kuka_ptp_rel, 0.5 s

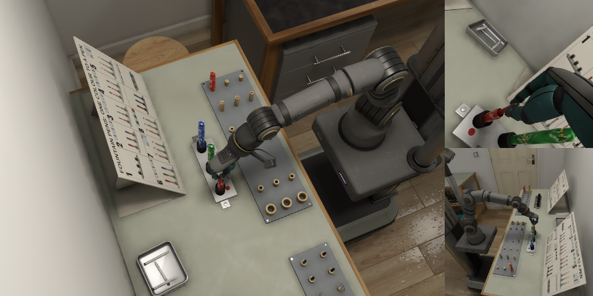R joints -20 13 -18 91 3 40 2, 563 45 975, 0 0 -100, 100 0 0, 0, tips 14 32 105, 14 47 106, 6 37 56. Torso joints 434. Base. Camera 776 476 2148, -19 -39 -90, -92 38 3

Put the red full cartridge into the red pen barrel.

PTP_REL {A1 0.11, A2 0.50, A3 0.17, A4 1.60, A5 0.21, A6 -2.09, A7 -0.09}
